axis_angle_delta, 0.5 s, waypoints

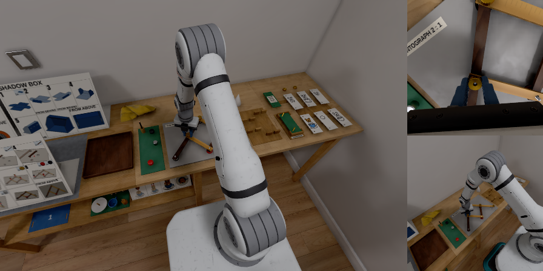R 571 72 54, 0 -1 -100, -46 -89 1, 24. Base. Head -14 53. Camera -4 132 803, 58 -14 -80, -24 -97 0

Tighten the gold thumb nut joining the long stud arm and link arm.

position: 0.0 0.0 0.1; rotation: 0.00 0.00 -1.00 45.9; gripper: 1.8
